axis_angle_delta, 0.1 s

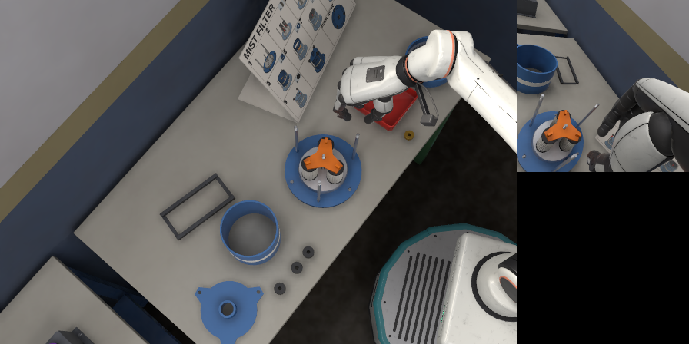R 512 -236 1121, 3 4 -100, 99 14 3, 13, tips 22 42 176, 22 91 177, 9 61 104, -14 57 93, -30 56 83. Camera 474 298 2308, 18 -27 -95, -95 -29 -9

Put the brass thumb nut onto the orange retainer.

position: -3.5 -2.3 -0.2; rotation: -0.12 0.85 0.52 1.0; gripper: 2.0; thumb: -0.1 -0.5 0.1; index: -0.1 0.4 0.1; middle: 0.0 0.0 0.1; ring: 0.0 0.0 0.1; little: 0.0 0.0 0.1
